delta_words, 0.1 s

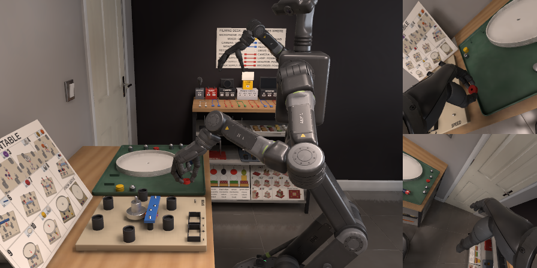R 151 170 1712, 0 100 0, -97 0 24, 96, tips 15 -12 123, 21 106 124, 4 106 125, -13 107 122, -28 104 102. L -46 465 1053, 0 100 0, 100 0 3, 18, tips 15 -29 124, 24 -62 125, 6 -61 125, -10 -43 56, -22 -42 51. Base. Camera 524, 0 28 96, 100 -1 0

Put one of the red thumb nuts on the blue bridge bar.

R right 0 L left 4 up 11 near 19 ccw 9 close 15t501487496i499506498m500507497r500500500l501501501 B500500500
